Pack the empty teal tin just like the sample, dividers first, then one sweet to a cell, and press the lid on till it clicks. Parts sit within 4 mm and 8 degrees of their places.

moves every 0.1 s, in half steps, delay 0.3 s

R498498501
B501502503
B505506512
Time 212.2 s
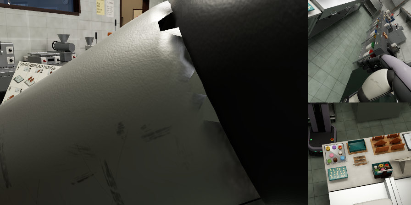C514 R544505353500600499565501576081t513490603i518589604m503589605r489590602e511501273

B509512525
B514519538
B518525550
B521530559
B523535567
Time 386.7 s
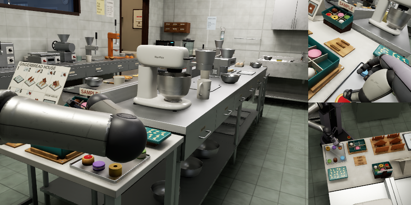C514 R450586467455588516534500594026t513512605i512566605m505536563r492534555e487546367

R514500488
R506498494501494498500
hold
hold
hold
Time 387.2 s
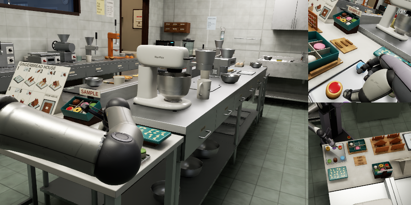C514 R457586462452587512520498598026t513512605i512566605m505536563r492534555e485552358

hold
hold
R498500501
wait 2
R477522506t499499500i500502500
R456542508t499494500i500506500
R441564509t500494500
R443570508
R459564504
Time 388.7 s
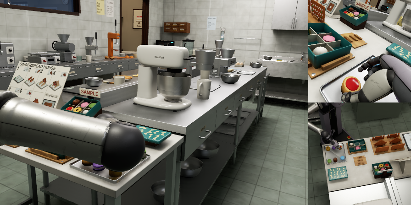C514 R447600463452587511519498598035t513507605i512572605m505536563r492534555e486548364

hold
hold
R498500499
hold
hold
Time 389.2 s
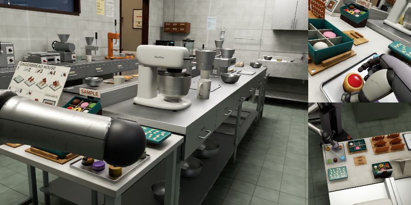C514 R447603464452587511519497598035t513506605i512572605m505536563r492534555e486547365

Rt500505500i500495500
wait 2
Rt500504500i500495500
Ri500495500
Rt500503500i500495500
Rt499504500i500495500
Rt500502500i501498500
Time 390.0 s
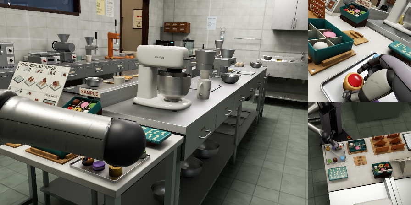C514 R447603464452587511519497598028t513511605i512567605m505536563r492534555e486547365

Rt500506499i501494499m500500498r500500498
Rm500500497
R498490501t500507499i500493499r500500497
R498470501m500500497
R493440504498498499500t501506499m500500497r500500498
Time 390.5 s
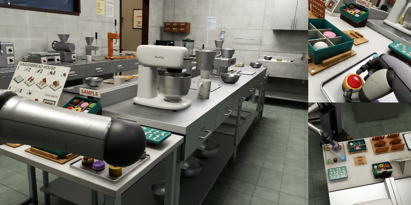C514 R447603464452587511519497598024t513513605i513563605m505536562r492534554e486547365

R485408508498494499500r500500498
R458406523500486500500
R417432546500476500500m500501498r500501498
R382464565500470500500
R365488574500466500500e476374662
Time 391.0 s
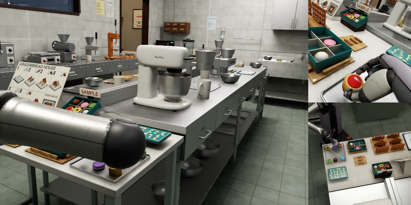C514 R446593464452587510517498598023t513514604i512562605m505537557r492534551e486548365

R360496575500464500500e452390665
R360496575500464500500e435422658
R361494573500466500500e425454644
R363498573499468502500e421482631
R383508561501476502500e429504604
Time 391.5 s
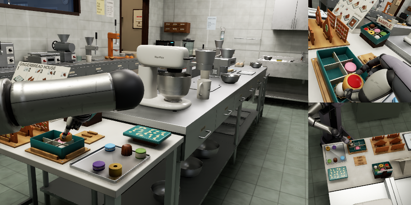C514 R422586477451587499495498600023t513514604i512562605m505538556r492535550e484528389

R418520542501484502500
R456528522
R478526510
R488518505
R491512502
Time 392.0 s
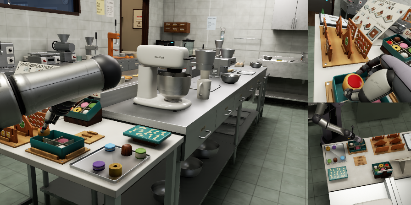C514 R398588489452587489476499597023t513514604i512562605m505538556r492535550e469523415

hold
hold
hold
hold
hold
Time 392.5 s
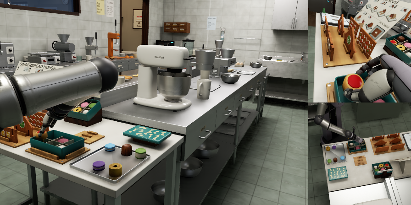C514 R396591490452587489476498597023t513514604i512562605m505538556r492535550e467525418

hold
R499498498
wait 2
R497510497500498500500
R497522495
R497534495
R497538497t499506499i501494499
R497532497
R499524498
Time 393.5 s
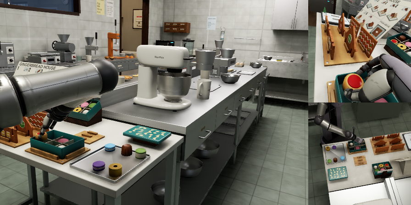C514 R396594490452587489475498597023t513514604i512562605m505538556r492535550e467526418

R499514498
R499510498
hold
hold
hold
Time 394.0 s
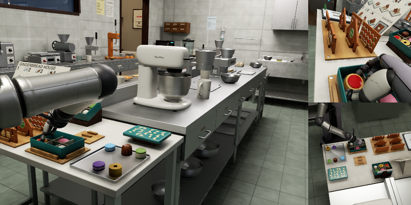C514 R396599490452587489475498597023t512514604i513562605m505538556r492535550e466529419

hold
Rt500503500i500497500
Rt500499500i500499500
Rt500498500i500502500
Rt500497500i500503500
Ri500502500
hold
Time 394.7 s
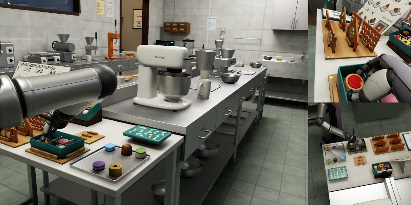C514 R396600490452587489475498597025t512513604i512563605m505538556r492535550e466529420

R499492498
R499480496
R499466496t501498500
R499454498
R514442496502500494500t501497500
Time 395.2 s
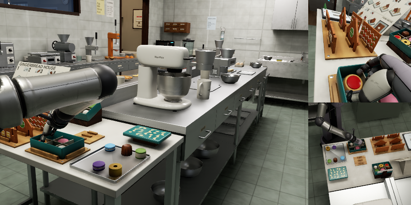C514 R396600490452587489475498597027t511512604i512565605m505538556r492535550e466529419

R538430493502502488500e521456467
R575436487504504480500t500501500i500501500m500499502r500499502e532454449
R610456483504506472500m500499504r500499504
R634480480505506464500m500500505r500499505
R644496479504508459500i500501500m500500504
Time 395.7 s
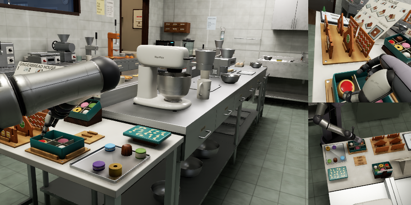C514 R400589489455589490475498597029t512509604i512565605m505537556r492535550e468524416

R646502479505508456500m500500503r500500502
R643500483506508452500r500500501
R642496487507508450500
R641494488507508450500
R644496487507510450500
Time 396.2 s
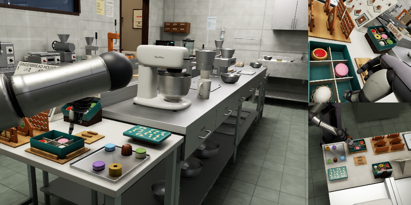C514 R429586486479598496480500598027t512511604i512566605m505537562r492534555e477520403

R649496484507510450500
R651498483506510452500
R651498483507508456500
R636500485505506464500
R611500486504504472500
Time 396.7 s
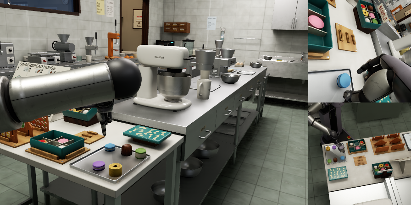C514 R460585483513599501487500599027t512511604i512566605m505537562r492534555e482522391

R583498489501504482500
R559500491502502488500
R541500496500502492500
R526500495
R516500496
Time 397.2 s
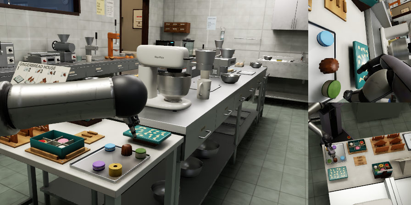C514 R486585481534594503491500600027t512511604i512566605m505537562r492534555e486529383

R507498498501500498500
hold
R498498499501500498500
hold
hold
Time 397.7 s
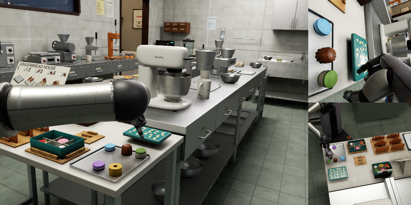C514 R491586480537593504491500600027t512511604i512566605m505537562r492534555e486531381

R499526498t500496500i500505500
R499552498t500495500i500506500
R499572498
R497574497
R496560499
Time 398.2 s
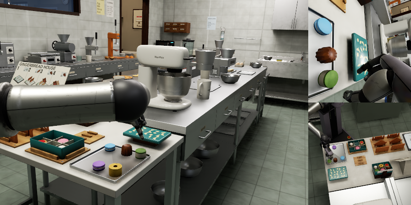C514 R491588480537593504491500600030t512510604i512569605m505537562r492534555e486531381

R496544499
R498526499
R498514499
R500508500
hold
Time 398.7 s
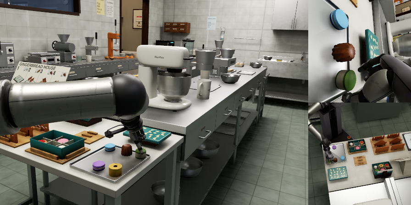C514 R491601480538593504491500600035t512507604i512572605m505537562r492534555e485530385

hold
R498500499
hold
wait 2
Rt500506500i500495500
R499498502
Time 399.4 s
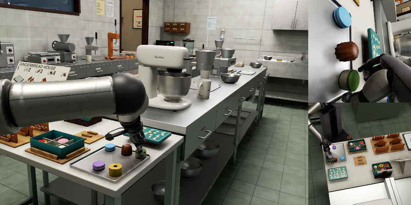C514 R491602480537593504491500600035t512507604i512572605m505537562r492534555e485529387

hold
Rt500504500i500495500
Rt500504500i500495500
Ri500495500
Rt500504500i500495500
Rt501501500i501497500
Rt501504500i501496499m500500499r500500499
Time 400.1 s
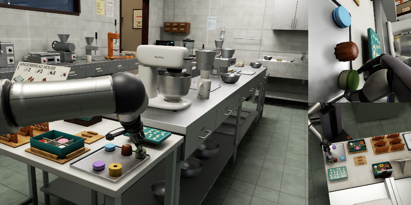C514 R491602480537593504491500600025t512513604i512565605m505537562r492534555e485529387

Rm500500497r500500498
Rt500505499i500495499
R498496499m500500497r500500498
R498482499m500500498r500501498
R498462499
R491430502
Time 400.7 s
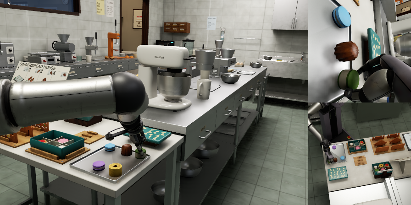C514 R491602480537593504491500600022t513515605i513562605m505537560r492534554e485529387

R476410503500496500500m500500499r500500499
R435418508500494500500t500505500
R394444512500492500500i501495500r500500499e493476515
R366472516500490500500e486462540
R353490516500488500500t501505499i501494499m500500499e479456556
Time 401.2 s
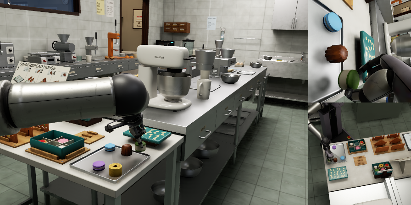C514 R490593480537593504491499600021t512515604i512562605m505537558r492535552e486529384

R351496517500486500500t500506499i500494499r500501499e470450566
R349498517500486500500i500494499e463452573
R351498516500486500500t500507499
R351496516500488500500
R356498515499488502500
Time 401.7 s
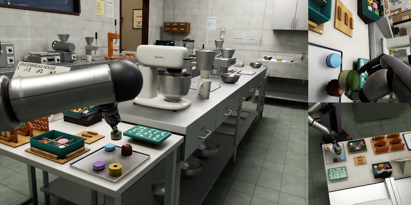C514 R465586483537593507484499599020t512516604i513561605m505537556r492535550e483522391

R364500513499490502500
R399510509
R438522506500496500500
R470526503
R484524504
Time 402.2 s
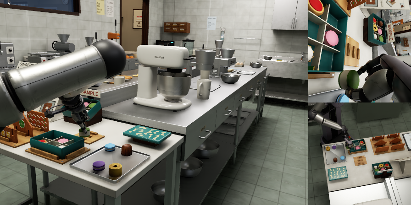C514 R435586487537593510475500597019t512517604i512561605m505537556r492535550e471513408

R491516503
R493510502e501512504
hold
hold
hold
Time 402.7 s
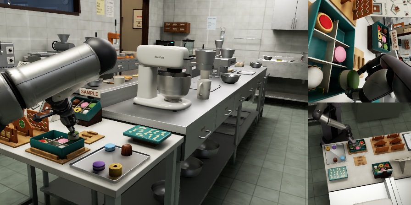C514 R426591488536593510474500596019t512517604i512560605m505537556r492535550e466513414

hold
hold
R497512497
R497524497
R499536498
R498536499
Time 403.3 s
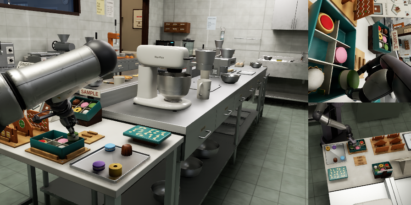C514 R426591488536593510473500596018t512517604i512560605m505537556r492535550e466514415

R500532500
R498526501
R498516499
R496510499
hold
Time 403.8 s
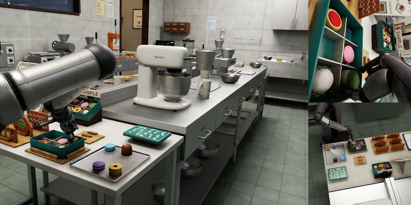C514 R426598488536593510473500596018t512517604i512560605m505537556r492535550e465517417

hold
hold
Rt501504500i501496500
Rt500501500i500499500
Rt500499500i500501500
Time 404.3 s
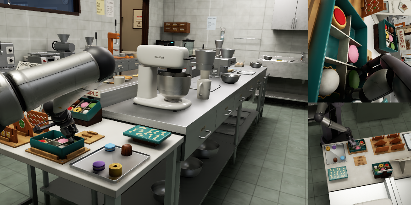C514 R426600488536593510473500596018t512517604i512560605m505537556r492535550e465518418

Rt500498500i500502500
Rt500497500i500503500
hold
Ri500503500m500500501r500500501
Rm500500503r500499503
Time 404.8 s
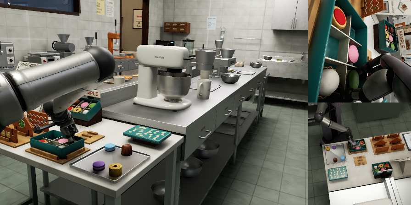C514 R426600488536593510473500596021t512516604i512562606m505537556r492535550e465518418

R499496498i500501500m500500504r500499504
R499486498m500500504
R499472498
R498458499
R501446496500502500500
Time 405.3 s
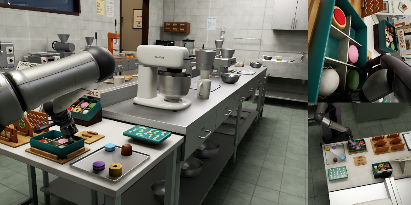C514 R426600488536593510473500596024t512514604i512565606m505536559r492535552e465518418

R520434483502520501500
R542430465501542502500r500499501e527478458
R564446446501562502500m500500501e532490455
R576468435501576502500e531500459
R581486433499582502500r500500501e524504468
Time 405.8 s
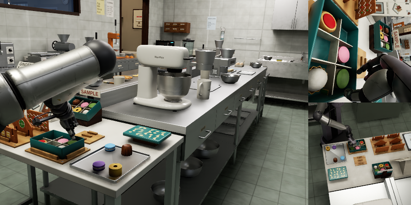C514 R427592488536593509476500597024t513514604i512565606m505537561r492534554e466514415

R579492434499584502500e521506473
R577494438500584500500e517506478
R575496437500584500500e517508480
R577498438502586501500e517512478
R580500436502586501500
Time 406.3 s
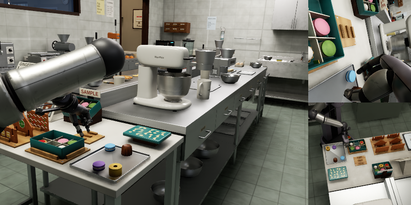C514 R442585475534594492526499596024t512514604i512565606m505536562r492534555e472513406

R583500431502586501500
R587498428499582502500
R579498432499570502500
R568500441500556500500
R549502454500540500500
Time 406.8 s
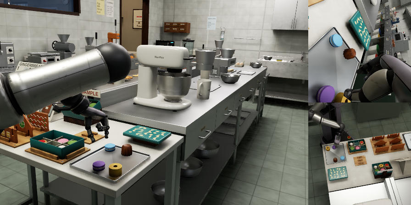C514 R459585462522594475576499564024t512514604i512565606m505537562r492534555e477516401

R534502464500526500500
R522502477498516499500
R513500485499510498500
hold
hold
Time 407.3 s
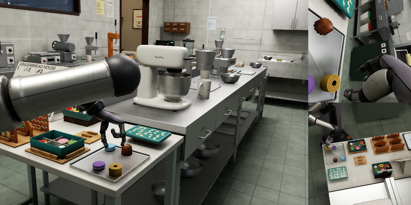C514 R473585450510595469595500531024t512514604i512565606m505537562r492534555e482521392

R499500498500502500500
hold
hold
R498498499
R496512501t500493500i500507500
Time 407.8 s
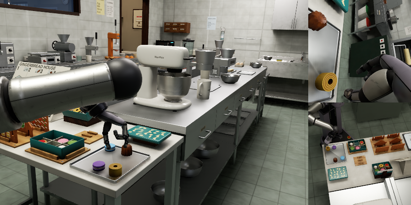C514 R475585448509594468597500526024t512514604i512565606m505537562r492534555e483522390

R492536500
R489560497
R487574496
R491570495
R495556496
R497536497
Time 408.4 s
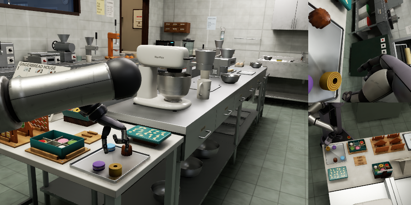C514 R474590448509594468597500526033t512508604i512571606m505537562r492534555e482522392

R496522499
R496512501
R496508501
hold
hold
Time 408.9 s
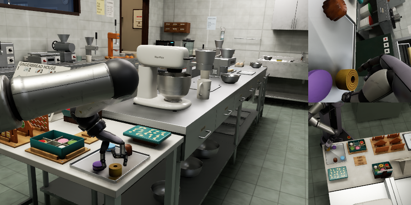C514 R473601447509594468597500526035t512507604i512572606m505537562r492534555e481523397

hold
R499498502t500505500i500497500
Rt500506500i500496500
Ri500496500
Rt500504500i500496500
Rt500504500i500495500
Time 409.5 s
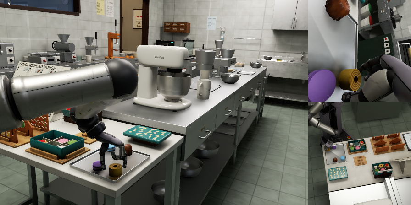C514 R473602447509594468597500526034t512508604i512572606m505537562r492534555e480523397

Ri500495500
Rt500504500i500495500
Rt500501500i500497500
Rt501505499i501494499m500500498r500500498
Rm500500497
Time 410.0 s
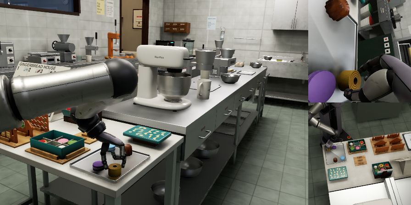C514 R473602448509594468597500526024t513514604i512565606m505537562r492534555e480523398

Rt501507499i501493499r500500497
R498496499t500507499m500500497
R498478501m500500497r500500498
R495456503i500495499r500500498
R485420508e506490479
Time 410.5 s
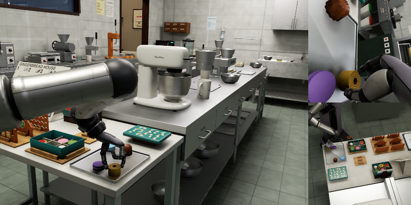C514 R473602448509594468597500526022t513515604i513563605m505537559r492534553e480523398

R469400514e498476491
R433412534m500500499r500501499e472458537
R398444555
R368478569
R356494576
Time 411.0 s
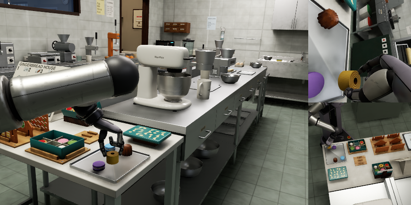C514 R470590449509595469597500526021t513516604i512562605m505537557r492534551e481521395

R355500577
R355502577
R358502574501502502500
R359502572
R361502573
